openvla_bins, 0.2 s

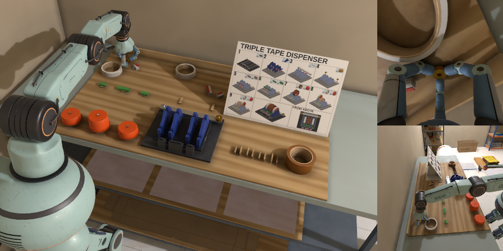R -296 -307 1788, 1 59 81, 7 -81 58, 22, tips 0 -21 131, 16 9 132, -16 9 132. Base. Camera 1035, 3 -72 -69

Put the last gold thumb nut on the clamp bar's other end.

129 124 125 128 128 128 14 128 128 128 128 128 128 128 128 128 128 128 128
